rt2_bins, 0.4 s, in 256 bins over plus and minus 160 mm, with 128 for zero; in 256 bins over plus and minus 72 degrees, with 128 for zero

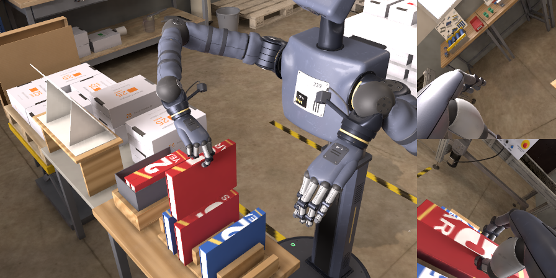R 495 -73 365, 0 0 -100, -3 100 0, 28, tips 15 26 124, 24 69 125, 7 69 125, -10 43 56, -22 42 51. L 513 373 525, 0 0 -100, -100 0 0, 96, tips 15 12 123, 21 -106 124, 4 -106 125, -13 -107 122, -28 -104 102. Camera 1057 779 1142, -47 -67 -57, -80 60 -6

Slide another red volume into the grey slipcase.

0 132 50 126 128 128 128 221 128 128 128 128 128 128 128 128 128 128 128 128 128 128 128 128 128 128 128 128 128 0 128 128 128 128 128 128 128 128 128 128 128 128 128 128 128
